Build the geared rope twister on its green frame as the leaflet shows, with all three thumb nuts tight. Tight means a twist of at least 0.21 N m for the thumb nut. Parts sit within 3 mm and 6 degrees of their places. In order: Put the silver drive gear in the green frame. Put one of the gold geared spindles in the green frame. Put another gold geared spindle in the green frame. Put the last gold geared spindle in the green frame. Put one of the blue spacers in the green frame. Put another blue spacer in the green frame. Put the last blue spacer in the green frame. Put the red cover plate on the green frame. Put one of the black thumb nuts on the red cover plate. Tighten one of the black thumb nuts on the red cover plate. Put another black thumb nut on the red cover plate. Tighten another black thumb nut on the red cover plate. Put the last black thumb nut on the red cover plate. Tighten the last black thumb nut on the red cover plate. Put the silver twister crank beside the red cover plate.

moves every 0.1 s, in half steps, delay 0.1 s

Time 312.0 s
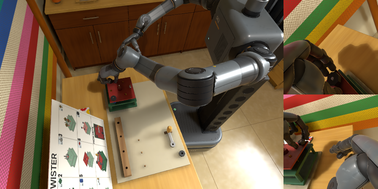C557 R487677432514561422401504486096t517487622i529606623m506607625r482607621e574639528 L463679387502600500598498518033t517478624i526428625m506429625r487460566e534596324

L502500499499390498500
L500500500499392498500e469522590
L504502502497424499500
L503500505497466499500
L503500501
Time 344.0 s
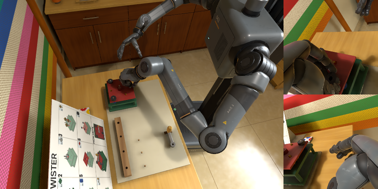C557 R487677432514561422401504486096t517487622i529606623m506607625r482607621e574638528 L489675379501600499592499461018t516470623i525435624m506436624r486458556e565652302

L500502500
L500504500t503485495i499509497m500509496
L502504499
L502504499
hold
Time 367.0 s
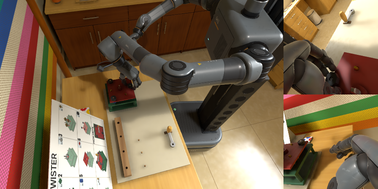C557 R487677432514561422401504486096t517487622i529606623m506607625r482607621e573639528 L488678383499600501405499532032t516477624i526429625m506429625r487460566e529609336

L502500499500398500500
L499498498500394500500e522496437
L499498498502394499500e531486429
L502500499503394501500
L502500499503394501500
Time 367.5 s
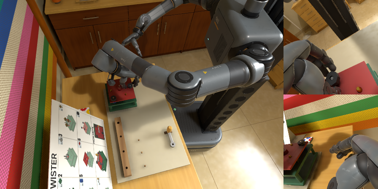C557 R487678432514561422401504486096t517487622i529606623m506607625r482607621e573639529 L486679382498600499419498442032t516477624i526429625m506429625r487460566e535606320

L500496500502392499500e555470421
L502498499502392499500
L502498499501396502500e558450445
L503500501501408502500
L500498500501420502500e536442482
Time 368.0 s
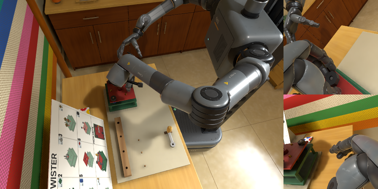C557 R487677432514561422401504486096t517487622i529606623m506607625r482607621e573639529 L487679380500600497502497400032t516477624i526429625m506429625r487460566e549596304

L498498501501428502500
L501498502501440502500
L503500501501454502500
L503498501501460502500e510474505
L504500502503460501500e512516481
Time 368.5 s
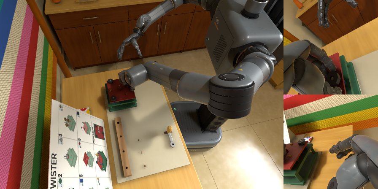C557 R487677432514561422401504486096t517487622i529606623m506607625r482607621e573639528 L487678379500600497555498417032t516477624i526429625m506429625r487460566e553582306

L504502502502458499500e515550463
L500500500500440500500e514576458
L499500498501418502500
L496496498502432503500
hold
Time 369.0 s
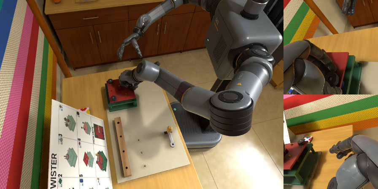C557 R487677432514561422401504486096t517487622i529606623m506607625r482607621e573639529 L489679379502600499591498458031t516477624i526429625m506429625r487460566e555597299

L498500501500494500500
Lt500499500i500502500m500502500
Lt500495500i499506500m500506500
hold
Lt500495500i499506500m500506500
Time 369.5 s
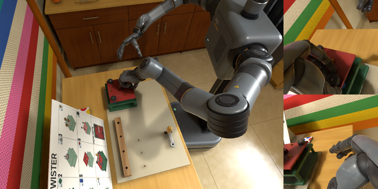C557 R487677432514561422401504486096t517487622i529606623m506607625r482607621e573639529 L488678379501600499593498464026t516475624i525433625m506433625r487460566e554597299

Lt500501500i499506500m500506500
Li500501500m500506500
Lt501497499i500503499m500501499
Lt501490498i500505498m500502498r500499499
Lt501486497i499507498m500503498r500500497
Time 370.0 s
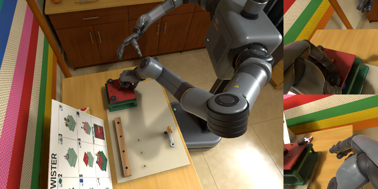C557 R487677432514561422401504486096t517487622i529606623m506607625r482607621e573639529 L488678380501600499593498464021t517474624i525436625m506438625r487460566e554597299

Lm500504498
Lr500500497
Li499508498m500505498r500500497
Lr500500497
L500498500498512501500r500500497
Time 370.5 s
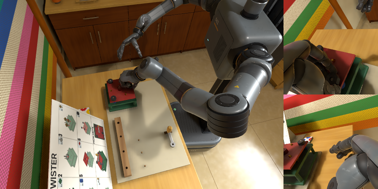C557 R487677432514561422401504486096t517487622i529606623m506607625r482607621e573639529 L488678380501600499593498464019t516473624i525436625m506438624r487460561e554597299

L500498500498528501500
L500500500500546500500r500499497
L502500499502564499500e502462511
L502500499502566499500t502487497e491440527
L500500500500556500500t502486496i499509497m500505498r500499499
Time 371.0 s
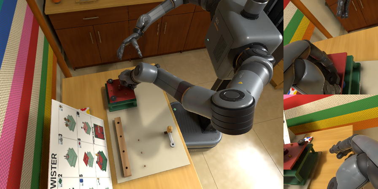C557 R487677432514561422401504486096t517487622i529606623m506607625r482607621e573639528 L488679380501600499569499427019t516472624i525436625m506438624r487459558e554589301

L499500498498548501500t502485496i499510497m500506498e489484516
L499500498498548501500t501485496r500499499e493536493
L499500498499556498500r500499499
L499500498499564498500
L500500500500570500500
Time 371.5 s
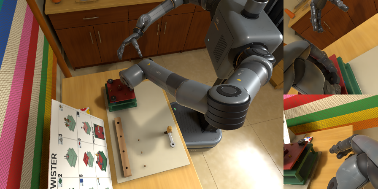C557 R487677432514561422401504486096t517487622i529606623m506607625r482607621e573639529 L487679380499600498525498403019t517472623i525436625m506439624r486457556e551595302

L500500500500576500500
L499500498499578498500
L499500498499578498500
L499500498499578498500e457530548
L499500498499578498500
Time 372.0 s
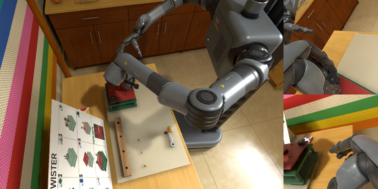C557 R487677432514561422401504486096t517487622i529606623m506607625r482607621e573639529 L486678381498600499456499410019t517472623i525436625m506439624r486457556e541606310

L499500498500578500500e460516558
L499500498498576501500
L499500498497576499500
L499500498497578499500e471502563
L499500498498578501500
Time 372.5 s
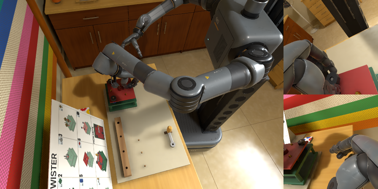C557 R487677432514561422401504486096t517487622i529606623m506607625r482607621e573639529 L487679382499600501408499461018t517472623i525436625m506439624r486457556e532609326

L499500498498578501500t499486496e481498552
L499500498497578502500
L499500498497574502500
L499500498497562499500e494496528
L499500498497546499500
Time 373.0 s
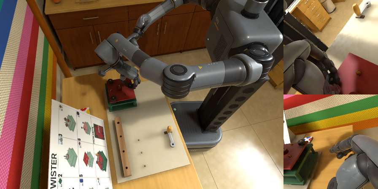C557 R487677432514561422401504486096t517487622i529606623m506607625r482607621e573639529 L488679383499600502404499527018t516472623i525436625m506438625r486457556e529609336

L500500500497524502500
L500500500498508501500t501488497i499509498m500505498
Lt501487497m500506498
Lt501488497m500505498
Lt501493498i500506498m500503499
Lt500497499i500502499m500501499
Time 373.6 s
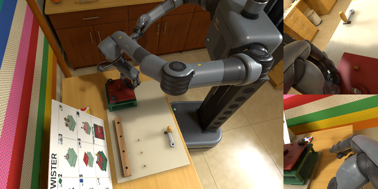C557 R487677432514561422401504486096t517487622i529606623m506607625r482607621e573639529 L488679383499600501407499537021t516473623i525435625m506437625r486457556e528609337

Lt500501500i500499500m500499500
Lt500501500i500499500m500499500
Lt500502500i500498500m500498500
Lt500502500i500498500m500497500
Lt500505500i501493500m500492500r500501502
Lt501503500i500495499m500492500r500501505
Lt501501500i500497499m500495500r500503506
L500500500i500501500m500499500r500502506
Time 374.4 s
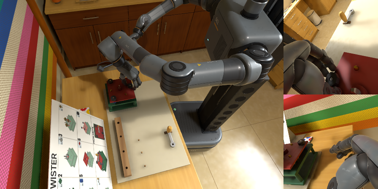C557 R487677432514561422401504486096t517487622i529606623m506607625r482607621e573639529 L488679383499600501407499537033t516478623i526428625m506428625r487459561e528609337

Li500501500m500501500r500501505
Lr500500504
L500500500500492500500
L500500500500456500500
L500500500500418500500e508502467
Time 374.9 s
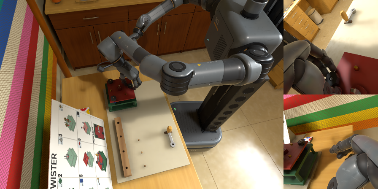C557 R487677432514561422401504486096t517487622i529606623m506607625r482607621e573639529 L488679383499600501403499524031t517477623i526429625m506429625r487460566e529609336

L501500497500398500500
L501500497501394502500e524492436
L501500497500394500500
L500496500502394499500e540486421
L500498500503392501500
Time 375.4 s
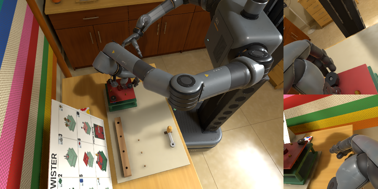C557 R487677432514561422401504486096t517487622i529606623m506607625r482607621e573639529 L486679382498600499425498434031t517477623i526429625m506429625r487460566e535607320

L502500499503392501500e555470421
L502498499503394501500
L502498499503396501500e557454444
L502500499500408500500
L500500500501420502500
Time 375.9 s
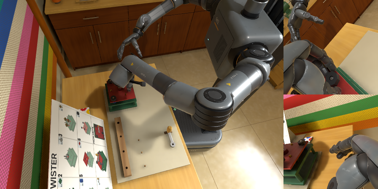C557 R487677432514561422401504486096t517487622i529606623m506607625r482607621e573639528 L487679380500600497510497401031t517477623i526429625m506429625r487460566e549597304

L500500500501428502500e527440495
L501498502501438502500
L503498501501448502500e513460506
L504500502503454501500e516500488
L504500502503454501500e515536472
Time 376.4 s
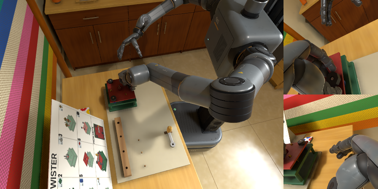C557 R487677433514561422401504486096t517487622i529606623m506607625r482607621e573639529 L487679380501600498561498421031t517477623i526429625m506429625r487460566e554587303

L503502501500442500500e515568463
L499500498500424500500e509584469
L496498498501424502500
L497498499500456504500
L499498503
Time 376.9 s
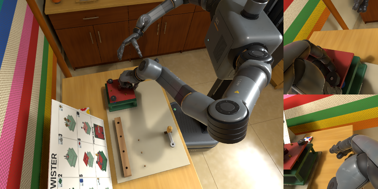C557 R487677432514561422401504486096t517487622i529606623m506607625r482607621e573639529 L488679379501600499593499464031t517477623i526429625m506429625r487460566e555602297

hold
Lt500496500i500504500m500505500
hold
Lt500496500i500505500m500505500
Lt500501500i500505500m500505500
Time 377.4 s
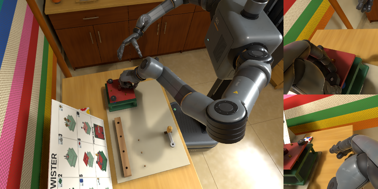C557 R487677432514561422401504486096t517487622i529606623m506607625r482607621e573639529 L488678380501600499593499464024t517474624i525433625m506434625r487460566e555602297

Li500505500m500505500
Li500499500m500505500
Lt500498500i500501500m500501500
Lt501492499i500504499m500503499r500500499
Lt501491498i500505499m500503498r500500497
Lt501493499
Lt501493499i500505499m500504498r500500497
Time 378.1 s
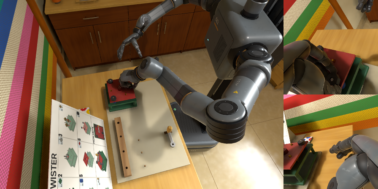C557 R487677432514561422401504486096t517487622i529606623m506607625r482607621e573639529 L488678380501600499593499464020t517473623i525435625m506438625r487460564e555602297

Lt501491498i500506498r500500497
L500500500500506500500
L500500500500520500500r500500497
L500500500500538500500m500504498r500500497
L500500500500558500500
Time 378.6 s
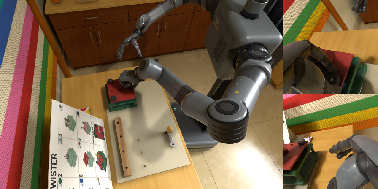C557 R487677432514561422401504486096t517487622i529606623m506607625r482607621e573639529 L488679380501600498587499451020t517473623i525436624m506438624r487460560e556601297

L502502499501568497500t500491498r500499498
L502500499499564498500t500490497i499507498m500505498e489450521
L499500498500558500500t500488497m500506498r500499499
L499500498500556500500i499508498r500499499
L499500498500558500500r500499499
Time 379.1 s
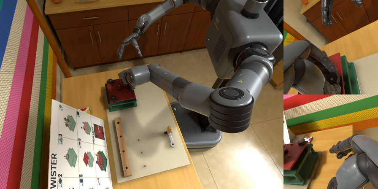C557 R487677433514561422401504486096t517487622i529606623m506607625r482607621e573639528 L487679380500600498546498411019t517472623i525436624m506438624r487459557e553592301

L499500498500560500500r500499499e479530508
L500500500500566500500
L500500500500574500500
L499500498499578498500
L499500498499578498500e457534541
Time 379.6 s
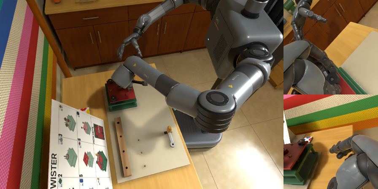C557 R487677432514561422401504486096t517487622i529606623m506607625r482607621e573639528 L487678381499600499485499401019t517472623i525436625m506438624r486458556e546603305

L499500498499578498500
L499500498498578501500
L501500497498578501500e460516558
L501500497497576499500
L499500498497576499500
